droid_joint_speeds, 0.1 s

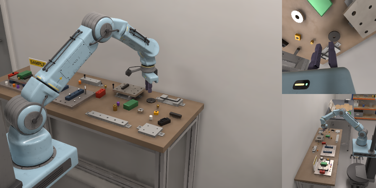R joints 18 47 6 78 -22 65 9, 648 -158 82, 0 0 -100, 62 78 0, 20. Torso joints 530. Base. Camera -611 -850 743, 78 45 -43, 50 -87 0

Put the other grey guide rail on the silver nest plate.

[0.09, 0.01, -0.17, 0.02, 0.17, -0.07, 0.39, 0.72, 0.000, 0.000, 0.000, 0.00]
